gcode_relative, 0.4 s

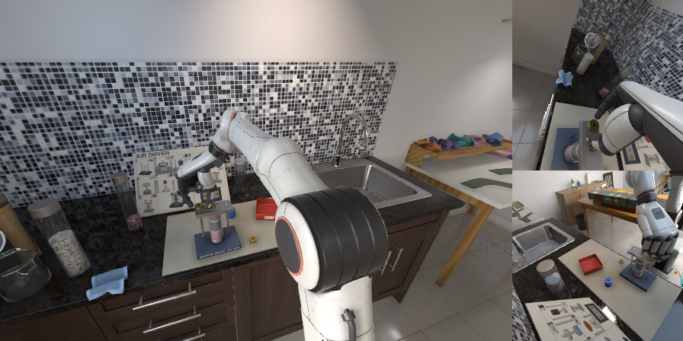R 633 191 198, 0 0 -100, 38 93 0, 21, tips 21 36 177, 22 96 178, 9 61 98, -14 57 87, -31 56 79. Camera 31 136 618, 86 -20 -46, -23 -97 0

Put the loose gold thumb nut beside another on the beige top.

G91 G1 X-0.5 Y-0.7 Z0.2 A-0.1 B-0.3 C-12.9 S21.2
M100 (middle) 0.3 -0.6 3.1
M100 (ring) 0.1 0.3 3.6
M100 (little) 0.2 -0.5 3.3
